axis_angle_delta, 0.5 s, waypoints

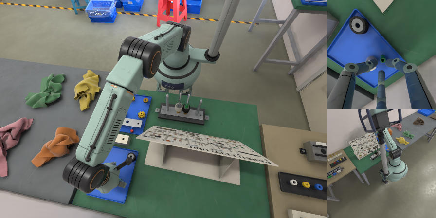R 623 -142 825, 0 0 -100, 97 26 0, 23, tips 0 -19 146, 17 10 147, -17 10 146. Base. Camera 626 71 1484, -47 -11 -88, -18 98 -3

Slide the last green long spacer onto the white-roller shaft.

position: 0.1 0.4 -3.7; rotation: 0.12 -0.99 -0.04 0.3; gripper: 2.3; thumb: 0.0 0.1 0.0; index: 0.0 0.0 0.0; middle: 0.0 0.0 0.0
base: 0.0 0.0 0.0
